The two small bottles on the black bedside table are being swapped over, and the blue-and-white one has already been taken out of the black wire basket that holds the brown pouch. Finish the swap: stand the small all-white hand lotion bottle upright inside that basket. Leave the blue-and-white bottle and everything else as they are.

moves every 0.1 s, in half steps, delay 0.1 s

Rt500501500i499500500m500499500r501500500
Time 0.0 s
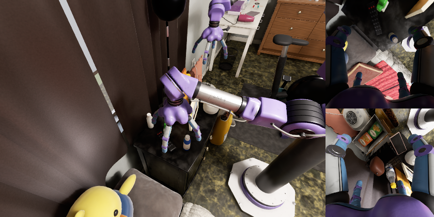C547 R571640501500600500455500411195t500390679i609500679m500609679r391500679 L504649355500600500545500589195t500610679i610500679m500390679r390500679

R499498498t500512500i488500500m500488500r512500500 L499500498
R498498496 L499498494
R497496493498500501500t500510500i489500500m500489500r511500500 L497498490
R496494491t500506499i490500499m500490499r510500499 L498498487498498501500
R496492491499500503500t500505500i489500500m500489500r511500500 L498498486
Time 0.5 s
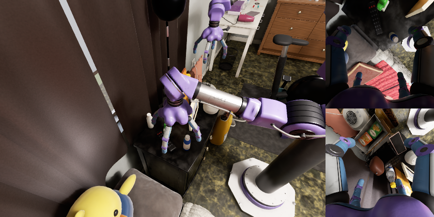C547 R571640500500600499455499411174t500403679i596500679m500596679r404500679 L504649353500600500545500589195t500610679i610500679m500390679r390500679

R495494489499500503500t500505500i489500500m500489500r511500500 L499498483
R494494487496500502500t500507500i488500500m500488500r512500500 L498500481498498501500
R494492487496500502500t500508500i489500500m500489500r511500500 L497500479
R494490487496502502500t500509500i489500500m500489500r511500500 L497498479498498501500
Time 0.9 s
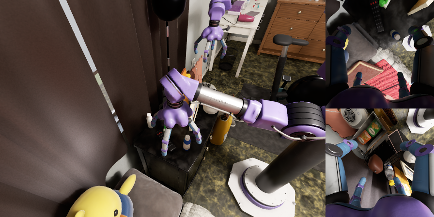C547 R569638497498600498455497411152t500411679i582500679m500582679r418500679 L503648349499600499544502590195t500610679i610500679m500390679r390500679

R493490486496502502500t500509500i488500500m500488500r512500500 L499496479
R491490486497500504500t500509500i488500500m500488500r512500500 L498496477498498501500
R492488484497500504500t500509500i488500500m500488500r512500500 L496496473
R492488484496500502500t500509500i488500500m500488500r512500500 L496496473496498502500
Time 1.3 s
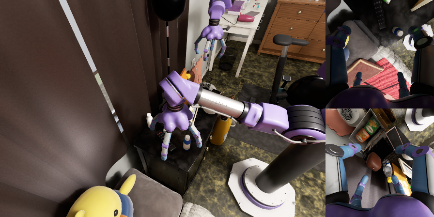C547 R568636494496600496454495411127t500422679i569500679m500569679r431500679 L503647345498600498543503590195t500610679i610500679m500390679r390500679

R491488482496500502500t500509500i488500500m500488500r512500500 L494496469
R491488480495500504500t500511500i488500500m500488500r512500500 L495496471498498501500
R491488480495500504500t500512500i488500500m500488500r512500500 L497496470498498501500
R491488480495502503500t500512500i487500500m500487500r513500500 L497496470496498502500
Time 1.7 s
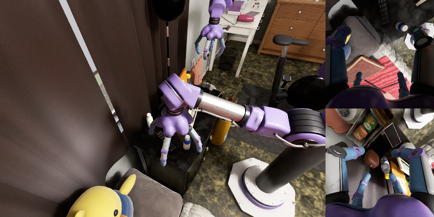C547 R566633490494600493454491412101t500434679i555500679m500555679r445500679 L502646338497600496541505591195t500610679i610500679m500390679r390500679

R491488480496502502500t500512500i494500500m500494500r506500500 L495496467496498502500
R490486478495500504500t500512500i494500500m500494500r506500500 L495496467498496501500
R488486479495500504500t500512500 L496496469498496501500
R489486481495500504500t500503499i492500498m500492498r508500498 L496494469496498502500
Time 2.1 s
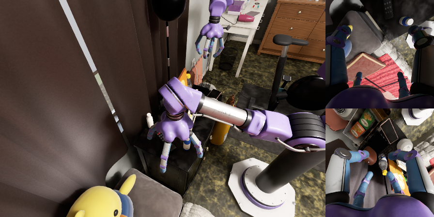C547 R564631486492599490454487412077t500449679i545500679m500545679r455500679 L501646331497600494539507592195t500610679i610500679m500390679r390500679

R491486480495500503500t500513495i477500491m500477491r523500491 L495494467496498502500
R490484478495500504500t500506499i492500498m500492498r508500498 L496494464496498502500
R490486478495502504500t500514496i485500494m500485494r515500494 L497496466496498502500
R491486477t500497501i508500503m500508503r492500503 L495494467498496501500
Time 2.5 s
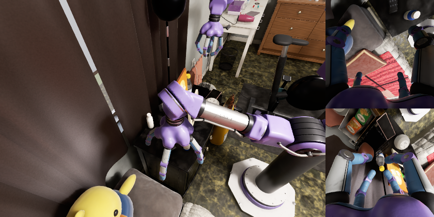C547 R561627481489599487454484413051t500460677i530500675m500530675r470500675 L500644324495600492538510592195t500610679i610500679m500390679r390500679

R490486478495500503500t500496502i513500504m500513504r487500504 L495494467498496501500
R487486477495500504500i515500505m500515505r485500505 L494496465496498502500
R491486480495500504500 L497496466496498502500
R491484480495500504500 L497496466
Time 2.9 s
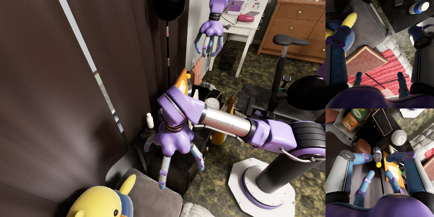C547 R559625476487598485454480414064t500457678i541500678m500541678r459500678 L499643317494599490536512593195t500610679i610500679m500390679r390500679

R490484478495500503500 L496496464498498501500
R491486480495500503500 L496496469496496502500
R491486480495502504500 L496496469496496502500
R491486480495502504500 L496496469496498502500
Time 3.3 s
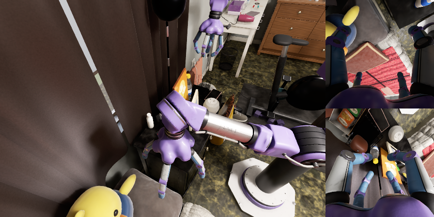C547 R557621472484597481454476414066t500457679i543500678m500543679r457500678 L498642310494599488534514593195t500610679i610500679m500390679r390500679

R491488480 L496496469
R491488480496500502500 L495496471498498501500
R491488480495500504500 L495496471496496502500
R491488482495500504500 L498494472
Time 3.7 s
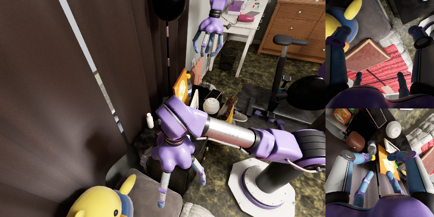C547 R555618467482596479454473415066t500457679i543500679m500543679r457500678 L497642303493599486532516593195t500610679i610500679m500390679r390500679

R492490484495500503500 L498494472498498501500
R492490484 L496496473498498501500
R492490484497500504500 L497496475498498501500
R493490486497500504500 L496498478498498501500
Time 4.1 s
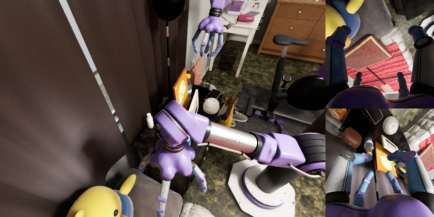C547 R553616464480595477454470416066t500457679i543500679m500543679r457500679 L497641297493598484531517594195t500610679i610500679m500390679r390500679

R493490486496500502500 L497496479
R492492488496500502500 L498496481498498501500
R495492489 L498498481
R496492491497502504500 L499498483498498501500
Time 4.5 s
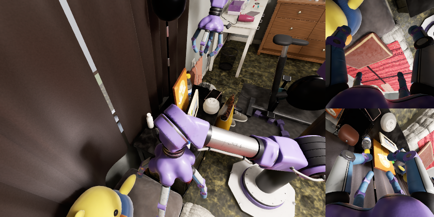C547 R551614461479594475455467417066t500457679i543500679m500543679r457500679 L496640293493598483529518594195t500610679i610500679m500390679r390500679

R495492489 L499498485
R496494491498500501500 L498498487499500503500
R497496493498500501500 L497498488
R498498496 L498498492498500501500
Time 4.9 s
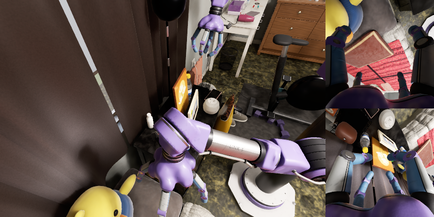C547 R551613459477594474455466418066t500457679i543500679m500543679r457500679 L496640290491598482529519594195t500610679i610500679m500390679r390500679

hold
hold
hold
R499500498
R500500496496498502500
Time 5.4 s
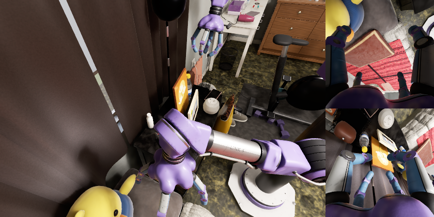C547 R550612458477594473455465418066t500457679i543500679m500543679r457500679 L496639289491598482528520594195t500610679i610500679m500390679r390500679

R499502494495498504500
R497502490494498505500
R496504487493496508500
R495504485489494510500
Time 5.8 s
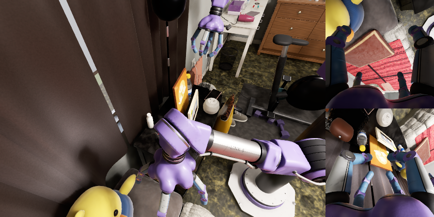C547 R550613456474591469458460418066t500457679i543500679m500543679r457500679 L496639289491598482528520594195t500610679i610500679m500390679r390500679

R494504483488496512500
R492502479485496514500
R491502476484494517500
R489500477484496519500
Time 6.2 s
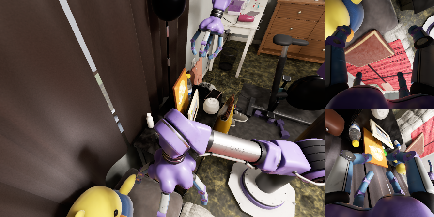C547 R548613451467585458466448422066t500457679i543500679m500543679r457500679 L496639289491598482528520594195t500610679i610500679m500390679r390500679

R488498475484496521500
R487496473482496522500
R486496476480498523500
R485494474481500525500
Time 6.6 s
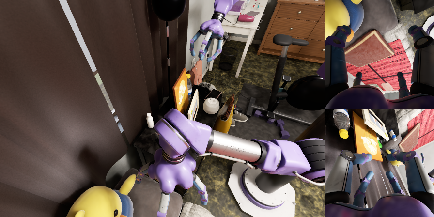C547 R545612445455572447477434429066t500457679i543500679m500543679r457500679 L496639289491598482528520594195t500610679i610500679m500390679r390500679

R484490476482502527500
R483488479483504528500
R484486481484506527500
R485484483484508527500
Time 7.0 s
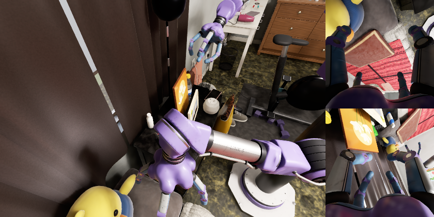C547 R541609440442556441489422438066t500457679i543500679m500543679r457500679 L496639289491598482528520594195t500610679i610500679m500390679r390500679

R484484485484510527500
R484486490485512525500
R487488491487512524500
R488488493489514523500
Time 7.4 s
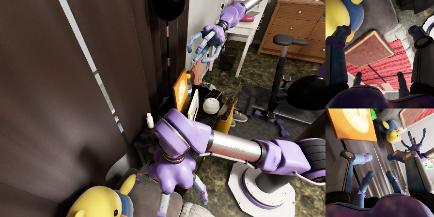C547 R537605438428537441500416446066t500457679i543500679m500543679r457500679 L496639289491598482528520594195t500610679i610500679m500390679r390500679

R489490496488516521500
R490492498491516518500
R493494499492516515500
R496496500493518512500
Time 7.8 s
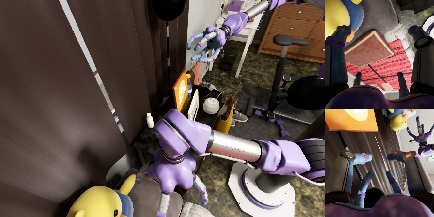C547 R535603438418523448506412452066t500457679i543500679m500543679r457500679 L496639289491598482528520594195t500610679i610500679m500390679r390500679

R497500499494518512500
R499504498495516509500
R501506497496514506500
R501506497495514504500
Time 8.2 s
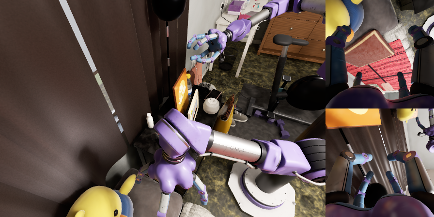C547 R534603438411516458506411454066t500457679i543500679m500543679r457500679 L496639289491598482528520594195t500610679i610500679m500390679r390500679

R501508493496514502500
R503510492497512499500
R504510489499510498500
R506510488499508498500
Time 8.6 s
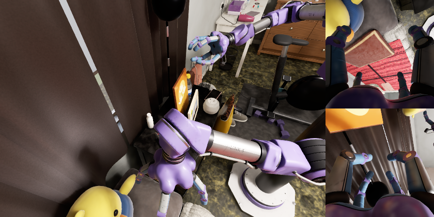C547 R535605437407515465502410456066t500457679i543500679m500543679r457500679 L496639289491598482528520594195t500610679i610500679m500390679r390500679

R507510488499506498500
R507510488499506498500
R506508488498504496500
R506506488500502496500
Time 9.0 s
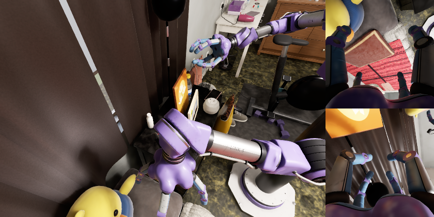C547 R537607434406516469499410457066t500457679i543500679m500543679r457500679 L496639289491598482528520594195t500610679i610500679m500390679r390500679

R506506490501502497500
R505506491
R505506491499502498500
R504504494
